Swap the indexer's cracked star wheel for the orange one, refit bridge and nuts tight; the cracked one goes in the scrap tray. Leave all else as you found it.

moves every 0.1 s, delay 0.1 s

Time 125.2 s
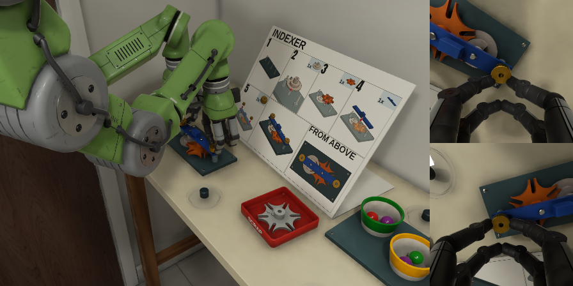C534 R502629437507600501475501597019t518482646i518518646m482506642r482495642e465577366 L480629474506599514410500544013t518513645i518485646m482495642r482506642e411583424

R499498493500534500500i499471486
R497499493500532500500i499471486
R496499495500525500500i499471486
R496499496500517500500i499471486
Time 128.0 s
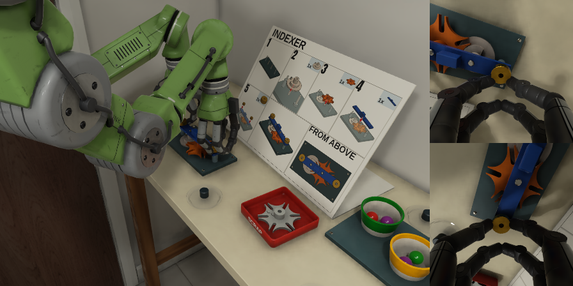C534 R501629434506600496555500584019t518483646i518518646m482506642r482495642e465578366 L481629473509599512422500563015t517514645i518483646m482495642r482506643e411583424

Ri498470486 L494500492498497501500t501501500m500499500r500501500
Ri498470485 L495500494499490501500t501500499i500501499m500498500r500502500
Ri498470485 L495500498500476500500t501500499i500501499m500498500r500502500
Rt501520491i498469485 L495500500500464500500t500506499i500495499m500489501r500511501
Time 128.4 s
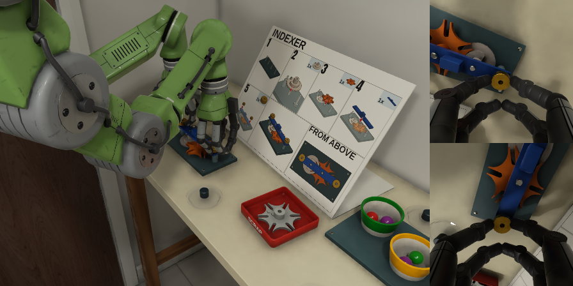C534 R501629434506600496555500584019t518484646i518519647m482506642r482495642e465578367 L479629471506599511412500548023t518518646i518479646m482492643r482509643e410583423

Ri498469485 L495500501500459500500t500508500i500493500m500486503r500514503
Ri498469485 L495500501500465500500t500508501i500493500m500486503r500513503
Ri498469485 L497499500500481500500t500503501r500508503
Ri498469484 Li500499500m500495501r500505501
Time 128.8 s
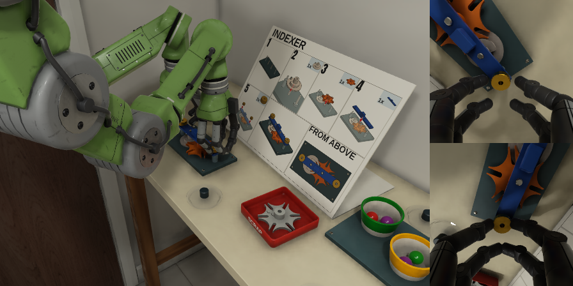C534 R501629434506600496555500584019t518484646i518519647m482506642r482495642e465578367 L477629472501599513400500504038t518526646i518473646m482478646r482522646e412583424

Ri498469484 Li500502500m500497501
Ri498469485
Ri498469485 Lt500496500i500503500m500503500r500495500
Ri498469485 Lt500490500i500508500m500510500r500489500
Ri498469485 L499499499500502500500t500488500i500511500m500511500r500489500
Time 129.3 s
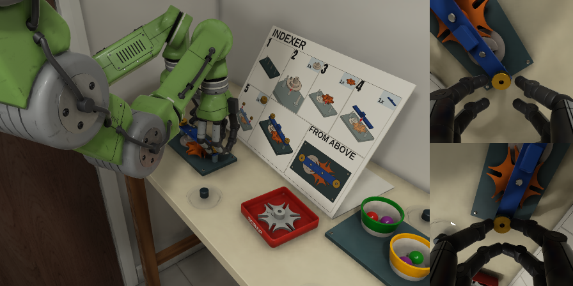C534 R501629434506600496555500584019t518484646i518519646m482506642r482495642e465578367 L477629472500599513400500503033t518523647i518475646m482477646r482523646e412583424

Ri498469485 L500499499500504500500t500495500i500511500m500505500r500495500
Ri498469485 L501499498500510500500i500500501m500502500
Ri498469485 L502500498500522500500t500493497i500508497m500507497r500493497
Ri498469485 L503500498500533500500t500485494i500518492m500517493r500483493
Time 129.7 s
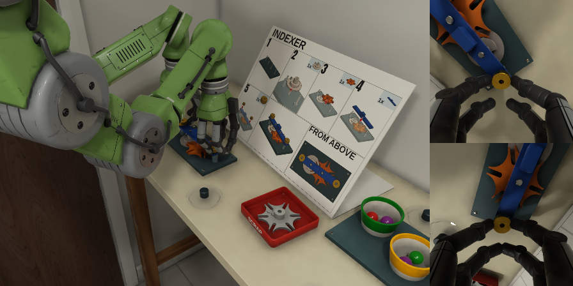C534 R501629434506600496555500584019t518484646i518519646m482506642r482495642e465578367 L477629472502599513401500515024t518518647i518479648m482485646r482515646e411583424

Ri498469484 L504499497500538500500t500485494i500521491m500517492r500482492
Ri498469484 L503500494500536500500t500484493i500525489m500514493r500486493
R499499498i498469485 L496499497500485500500
Ri498470485 Lt500485494i500526489m500512495r500488495
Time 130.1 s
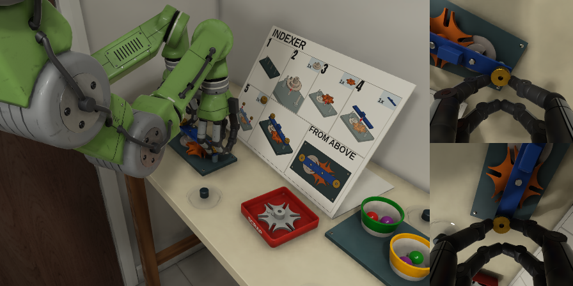C534 R501629434506600495555501584019t518483647i518518646m482506642r482495642e465578366 L480629473508599512417500555019t518514646i518480647m482494642r482505642e411583424

Rt500521490i498470486 Lt501485494i500521492
Ri498470485
Ri498470485
Rt501521490i498470485 L498498493t501493497i500511496m500506497r500494497
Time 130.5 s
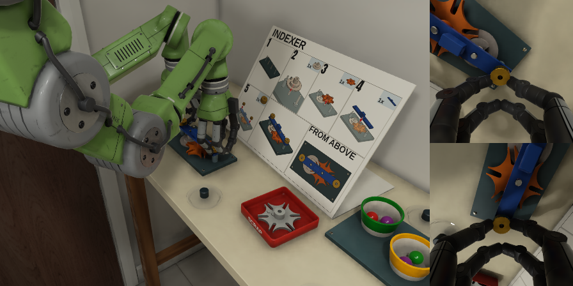C534 R501629434506600496555500584019t518483646i518518646m482506642r482495642e465578367 L479629474505599514406500534016t517513646i518482647m482494643r482505643e411583424

Ri498470485 L498498492t500501500i500501500m500500499r500500499
Ri498470485 L498498491499498500500t500501500i500500499m500499500r500501500
Ri498470485 L498499492499497500500t500501499i500499499m500499500r500501500
Ri498470485 L497499495499489501500t500500499i500500499m500498500r500502500
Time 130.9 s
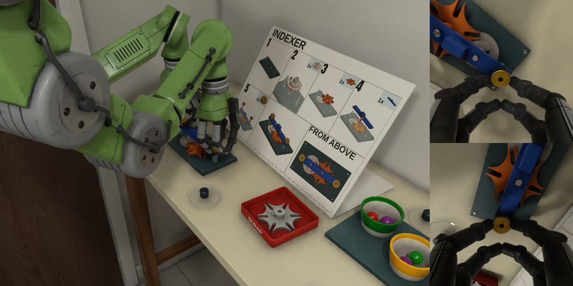C534 R501629434506600496555500584019t518484646i518518646m482506642r482495642e465578367 L478629472505599513405500532023t517518647i518479647m482492643r482507643e411584423

R499499498500500500500i498470485 L496499498499477501500t500500499i500499500m500497500r500503500
Ri498469485 L497499499500475500500t501507500i500493500m500488502r500513502
Ri498469485 L498499500500486500500t501509500i500491500m500486503r500515503
Ri498469485 Lt501508500i500493500m500487503r500513503
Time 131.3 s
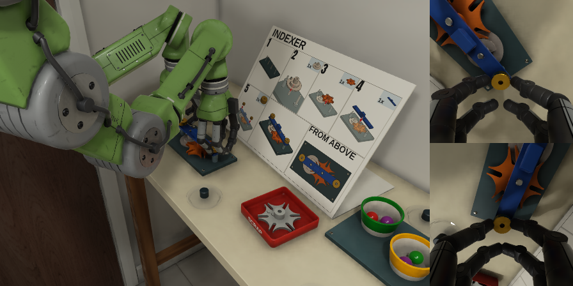C534 R501629434506600496555500584019t518484646i518519646m482506642r482495642e465578367 L477629472500599513400500505034t518523646i518474647m482483645r482517645e412583424

Ri498469485 Lt501503500i500499500r500508501
Ri498469485 Lt500499500i500503500m500496501
Ri498469485 Lt500494500i500506500m500506500r500494500
Ri498469485 Lt500489500i500510500m500511500r500489500
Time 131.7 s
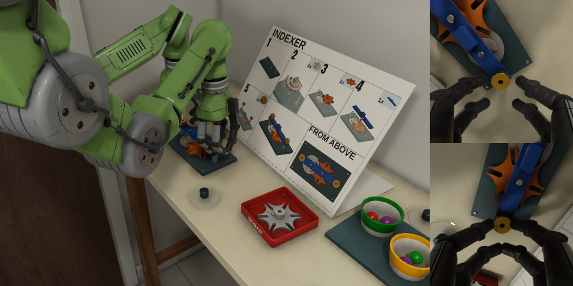C534 R501629434506600496555500584019t518484646i518519646m482506642r482495642e465578367 L477629472500599513400499505035t518525646i518474647m482477647r482523646e412583424

Ri498469485 Lt500488500i500512500m500507500
Ri498469485 Lt500495500i500511500m500505500r500495500
Ri498469485 Lt500497499i500505499m500504499r500497499
Ri498469485 Lt500490495i500515493m500515494r500488495
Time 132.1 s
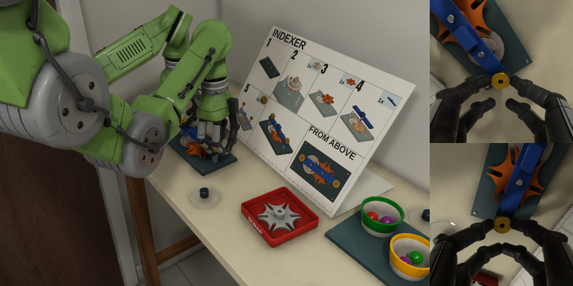C534 R501629434506600496555500584019t518484646i518519646m482506642r482495642e465578367 L477629472500599513400500505022t518518647i518480648m482486647r482514646e412583424

Ri498469485 L500500499500504500500t500482492i500525488m500523489r500478490
Ri498469485 L501500498500511500500t500480491i500528486m500523488r500478488
Ri498469485 L502499498500515500500t500479491i500528487r500482491
Ri498469485 L502499498500517499500
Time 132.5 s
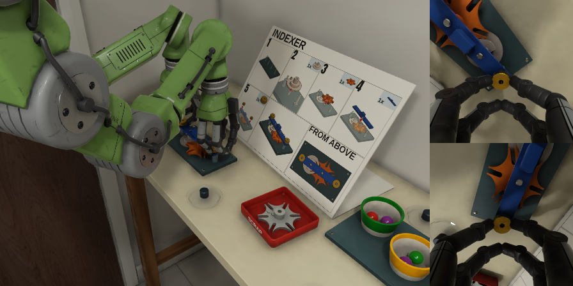C534 R501629434506600496555500584019t518484646i518519646m482506642r482495642e465578367 L477629472502599512402499517020t518517646i518481646m482495643r482506643e412583424

Ri498469485 L501499498500513499500r500483491
Ri498469485 L500499498501507500500
Ri498469485
Ri498469485 L500499498500500500500
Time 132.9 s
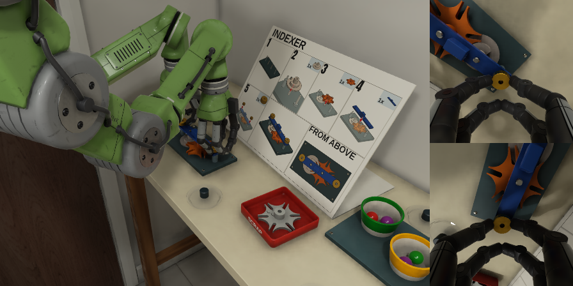C534 R501629434506600496555500584019t518484646i518519646m482506642r482495642e465578367 L478629472503599513405499530019t518516646i518481646m482495643r482506643e411583423

Ri498469485
Ri498469485
Ri498469485
Ri498469485
Ri498469485
Ri498469485 L500499498500504500500
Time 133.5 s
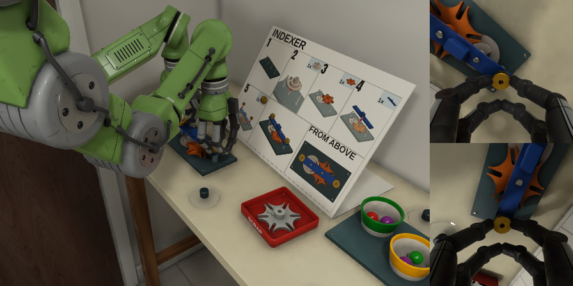C534 R501629434506600496555500584019t518484646i518519646m482506642r482495642e465578367 L478629472503599512404500529019t518517646i518481646m482495643r482506643e411583424

Ri498469485 L501499498500510500500
Ri498469485 L502499497500519500500
Ri498469485 L503498497500528500500
Ri498469485 L503498496500534500500
